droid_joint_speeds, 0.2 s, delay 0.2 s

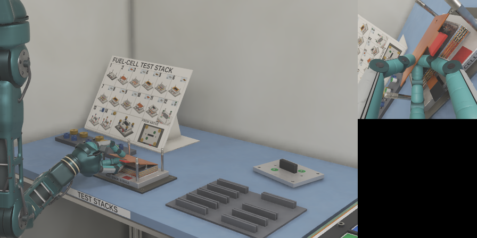R joints -51 -13 104 51 45 116, 453 219 57, 96 18 -22, -21 -9 -97, 4, tips 0 -13 153, 8 5 152, -7 4 151. Torso joints 635. Base. Camera -216 -1256 641, 49 83 -27, 86 -51 0

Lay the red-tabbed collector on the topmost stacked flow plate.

[-0.11, -0.06, 0.06, 0.06, 0.09, -0.09, 0.94, 0.000, 0.000, 0.000, 0.000, 0.000, 0.000, 0.000, 0.000, 0.000, 0.000, 0.000, 0.000, 0.00]
